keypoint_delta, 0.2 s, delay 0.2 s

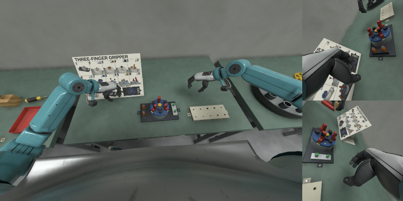R 267 480 387, 0 100 0, -81 0 59, 45, tips 15 17 125, 24 77 125, 6 76 126. L -207 478 320, 0 100 0, -65 0 -76, 30, tips 15 -24 124, 24 -70 125, 6 -69 125. Base. Camera 651, 0 85 53, 100 0 0

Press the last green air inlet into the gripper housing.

R502499502499499498499499498t500500500i501500500m500501500 L500500500t500500500i500500500m500499500 B500500500
